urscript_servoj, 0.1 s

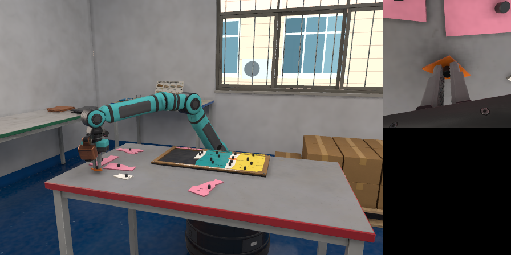R joints 31 29 67 0 84 -46, 815 -458 32, -1 0 -100, -25 97 1, 10. Base. Camera 1852 340 477, -93 -31 -21, -31 95 0
servoj([0.5455, 0.5095, 1.1722, 0.0002, 1.4623, -0.8011])
rq_move(231)
set_base([0.000, 0.000, 0.0000])

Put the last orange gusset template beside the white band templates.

servoj([0.5373, 0.4800, 1.1754, -0.0051, 1.4842, -0.6967])
rq_move(254)
